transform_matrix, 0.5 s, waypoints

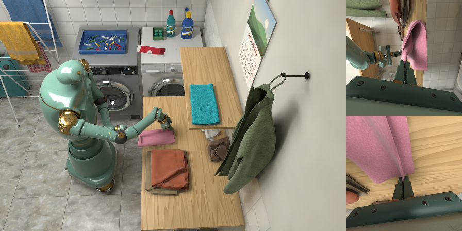R 698 -110 895, 46 0 -89, -6 100 -3, 3. L 456 -124 887, 99 -11 -7, -4 28 -96, 4. Base. Camera 600 -1167 2450, 6 60 -80, 100 -6 3
right matrix: -0.884 -0.057 0.465 0.698 -0.066 0.998 -0.002 -0.110 -0.464 -0.032 -0.885 0.895; gripper: 0.003
left matrix: -0.129 -0.035 0.991 0.456 -0.954 0.276 -0.114 -0.124 -0.269 -0.961 -0.069 0.887; gripper: 0.004
base: 0.000 0.000 0.000

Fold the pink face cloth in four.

right matrix: -0.881 -0.060 0.470 0.699 -0.068 0.998 0.000 -0.102 -0.469 -0.031 -0.883 0.885; gripper: 0.000
left matrix: -0.102 -0.077 0.992 0.454 -0.985 0.149 -0.090 -0.118 -0.141 -0.986 -0.091 0.875; gripper: 0.000
base: -0.001 0.000 0.000
